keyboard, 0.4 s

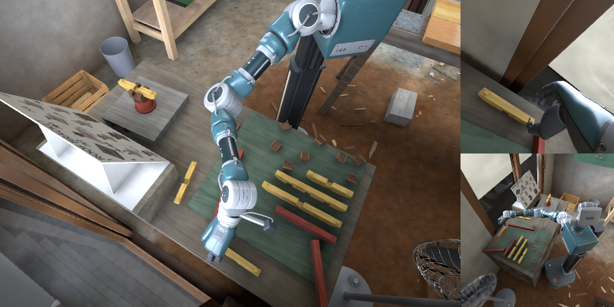R -25 775 99, 1 100 1, -54 1 -84, 42, tips 15 18 124, 24 75 125, 6 75 125, -10 41 67, -21 39 60. Base. Camera 1707, 0 88 47, 100 0 0

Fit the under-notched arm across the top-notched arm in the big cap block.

> f20
